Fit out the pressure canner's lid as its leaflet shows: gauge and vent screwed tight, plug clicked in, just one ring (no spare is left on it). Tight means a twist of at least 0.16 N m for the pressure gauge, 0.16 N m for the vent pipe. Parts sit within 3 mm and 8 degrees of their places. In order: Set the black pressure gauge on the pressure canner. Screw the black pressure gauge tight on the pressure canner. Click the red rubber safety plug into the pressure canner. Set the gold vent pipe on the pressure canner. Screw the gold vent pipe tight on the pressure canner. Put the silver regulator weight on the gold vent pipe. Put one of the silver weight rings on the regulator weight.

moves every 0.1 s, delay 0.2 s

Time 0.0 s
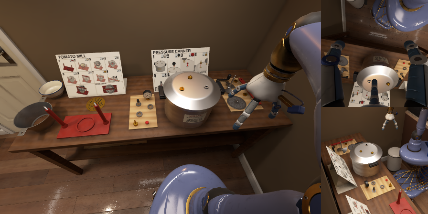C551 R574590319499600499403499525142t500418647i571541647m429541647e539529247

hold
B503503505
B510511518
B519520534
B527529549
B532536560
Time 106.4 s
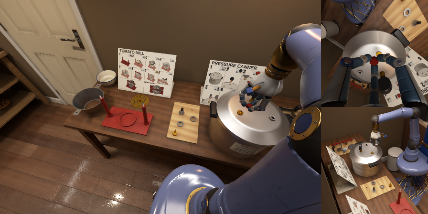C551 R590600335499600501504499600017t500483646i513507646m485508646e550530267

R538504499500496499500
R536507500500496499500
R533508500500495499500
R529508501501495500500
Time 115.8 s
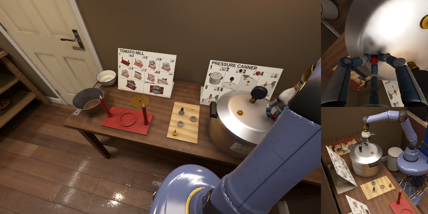C551 R624618334499600501488499599018t500483646i514508647m485509646e564537283

Ri482490489
Rt500514493
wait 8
R500500500m516489489
R500502500
hold
R500503500t500512494i484491491m514490491
R499504500t500514493i483490489m516489490
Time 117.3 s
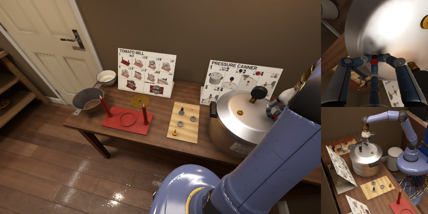C551 R624618334499600501488499599016t500484646i513508646m486509645e565537283

R499504500
R499504500i483490490
R499505500
hold
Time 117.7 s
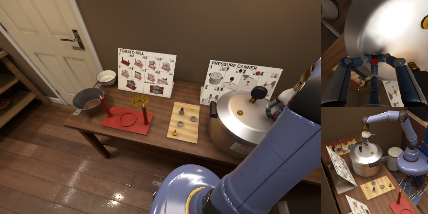C551 R624618334500600502488498599016t500484646i513508646m486508645e564537283

R499506500
R499507499
R499507499499500501500
R500507500
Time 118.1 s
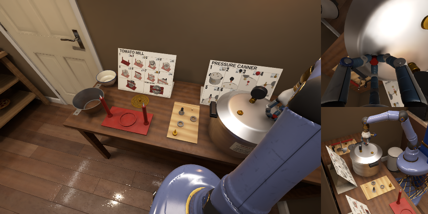C551 R624619334500600502488498599016t500484646i512508646m485508645e564537283

R500507500
hold
R499508500
R499509500
hold
R499510500
hold
R500500501500500500500
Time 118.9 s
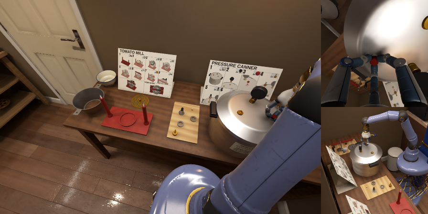C551 R624619335500600502488498599015t500484646i512508645m485508645e565537283

R500500500
Ri483489489m517491490
hold
hold
hold
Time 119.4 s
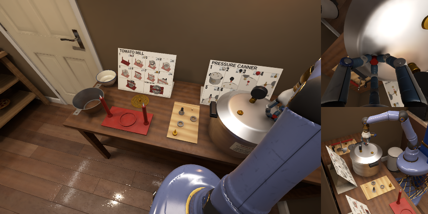C551 R623619334500600502488498599016t500484646i512508646m485508645e564537283

R500501500499500501500
hold
R500500499
hold
R500499500t500512495i485491491m514491493
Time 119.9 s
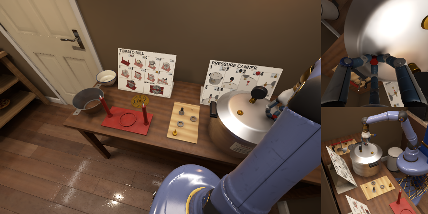C551 R623619334499600501488499599016t500484646i512508646m485508645e565538283

Rt500513494i483490490m516490491
R500499499t500512494i485491491m514491492
Rt500510496i488492493m512493494
hold
Rt500509496
Rt500511494i485491491m514491492
Rt500509495i487492492m512492493
hold
Rt500509496
Rt500511495i486490491m514491492
Rt500512494i484489490m516490491
Rt500514493i482488488m518489489
R500499500
Rm517489490
R500498500t500511495i485490491m514491492
Rt500509496i487492493m512492494
hold
R500497499
Ri487492492
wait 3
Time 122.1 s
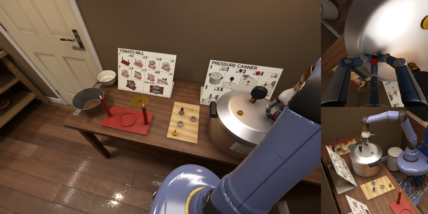C551 R623619334499600501488499599017t500483646i513508646m485508646e564537283

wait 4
R499497500
hold
hold
R499496499t500511495i485491491m514491492
Rt500510495i486491491m514492492
R500500500t500512495i485490490m516491491
R500500500t500513494i484490489m517490490
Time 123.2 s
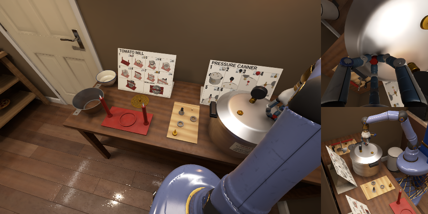C551 R623618334499600501488499599017t500483646i512508646m485508646e564537283

Ri484490490
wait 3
Rt500510496i488493493m512493493
Rt500503499i496497498m504497498
Rt500499500i501500500m499500500
Rt500499500i501501500m499501500
Rt500498500i501501500m499501500
Rt500498500i502501500m499501500
Rt500495500i506503500m495503500
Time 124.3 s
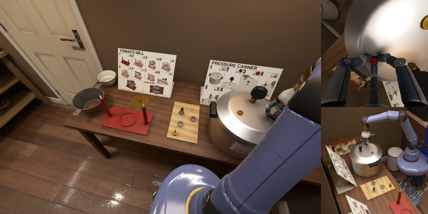C551 R623618334499600501488499599021t500480647i514509646m483509646e565537283

Rt500492500i510505500m492505500
Rt500493500m494504500
hold
hold
Rm499501500
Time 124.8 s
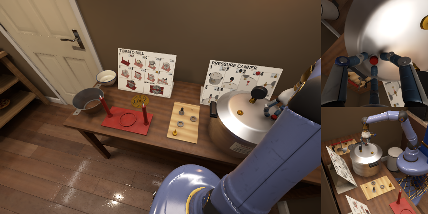C551 R623618334499600501488499599038t500472647i523513646m476513646e565537283

hold
Ri501500500
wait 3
R500499500
R500498499
R500497499
R500496500
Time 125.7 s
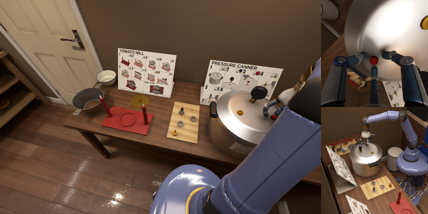C551 R623618334499600501488499599041t500472647i525514646m475514647e564537283

R500497500
hold
hold
hold
